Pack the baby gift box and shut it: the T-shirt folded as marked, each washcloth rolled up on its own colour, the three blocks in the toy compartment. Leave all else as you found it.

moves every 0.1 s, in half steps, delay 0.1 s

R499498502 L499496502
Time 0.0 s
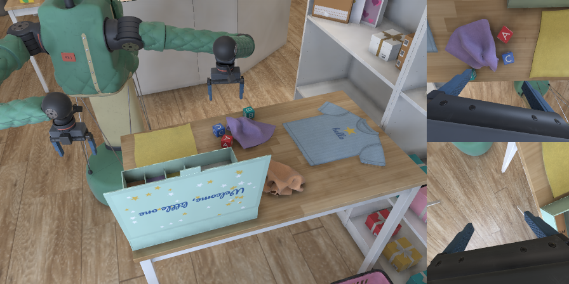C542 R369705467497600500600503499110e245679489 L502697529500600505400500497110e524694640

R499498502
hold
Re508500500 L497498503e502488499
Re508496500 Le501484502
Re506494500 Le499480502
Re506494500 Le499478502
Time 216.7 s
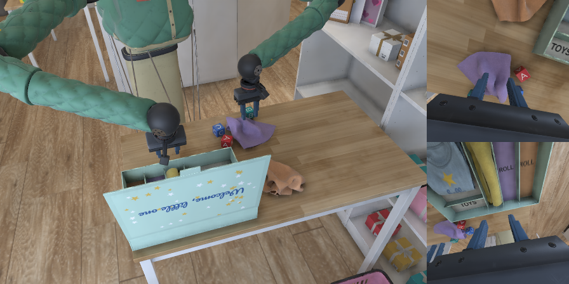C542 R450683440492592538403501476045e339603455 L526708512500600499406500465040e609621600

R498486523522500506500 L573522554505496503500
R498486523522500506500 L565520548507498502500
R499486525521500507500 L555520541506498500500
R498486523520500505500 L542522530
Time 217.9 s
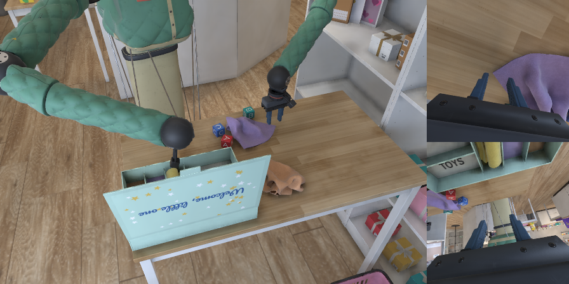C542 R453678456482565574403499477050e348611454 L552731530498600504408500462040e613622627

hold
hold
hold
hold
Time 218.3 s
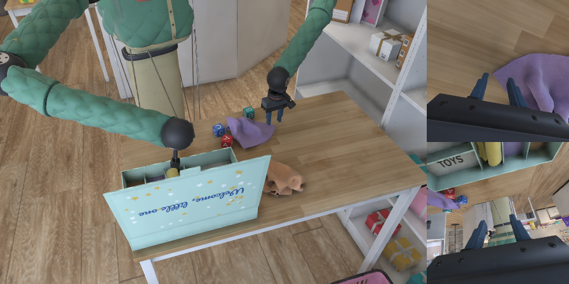C542 R453678456481564574403499477050e348611454 L552731530499600504408500462040e613623627

R496498501 L498498501
R494500500 L496498499
L496498499
hold
hold
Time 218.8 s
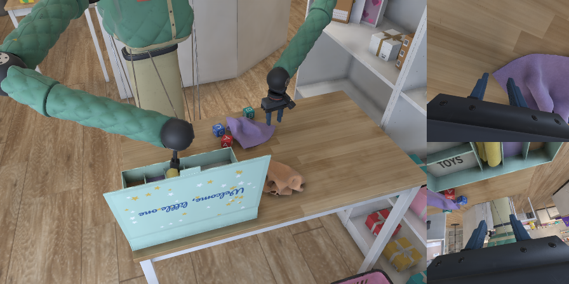C542 R453678456481564574403499477050e348612454 L552732530499600504408500462040e613623627

L491506498
L484518496500500500503
L484520496
L489518497500500500495
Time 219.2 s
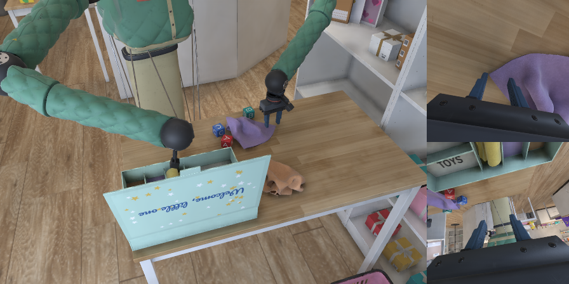C542 R453678456481564574403499477050e348612454 L550735529498600504408500462043e613624625

L494516500
L496514501
hold
L499504502500500500490
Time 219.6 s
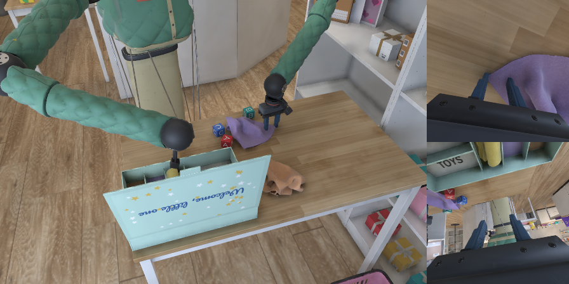C542 R453678456481564574403499477050e348612454 L549738529498600504408500462038e612626624

L496504501500500500490
L496504501499500498494
L494504500
L494504500502500499492
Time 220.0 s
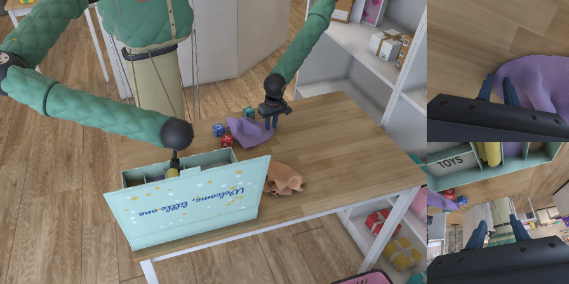C542 R453678456481564574403499477050e348612454 L549738529498600504408500462022e612627623

L494502500
L496502499500500500495
L494504500
L494504502499500498495
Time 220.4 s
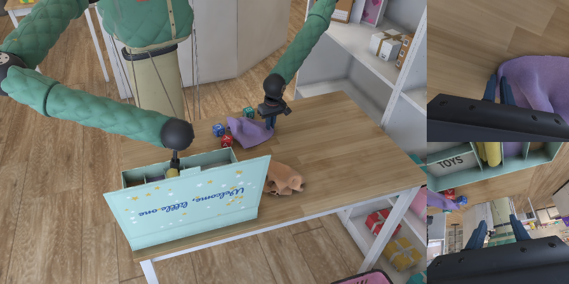C542 R453678456481564574403499477050e348612454 L548738528498600504407499462010e612627623

L492504500499500498495
hold
L494502502
hold
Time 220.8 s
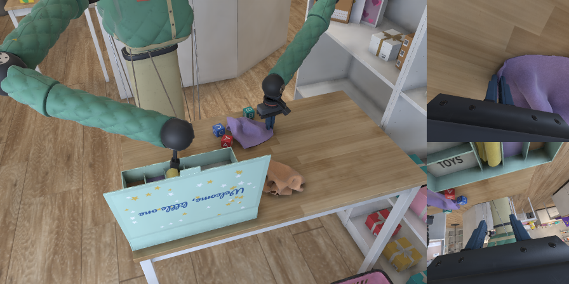C542 R453678456481564574403499477050e348612454 L548738528498600504408500462005e612627622

L496500501500500500490
hold
hold
L496486501
L496472501
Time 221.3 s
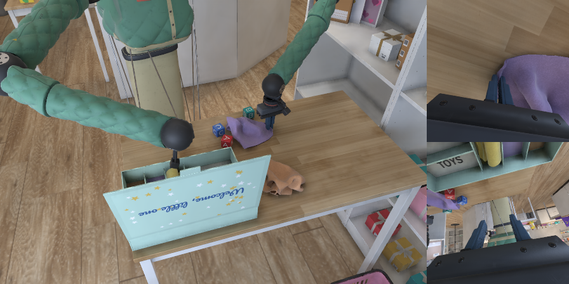C542 R453678456481564574403499477050e348612454 L548738528498600504407500462004e612627622

L496462501e502484491
L496458499
L495452497
L493452496
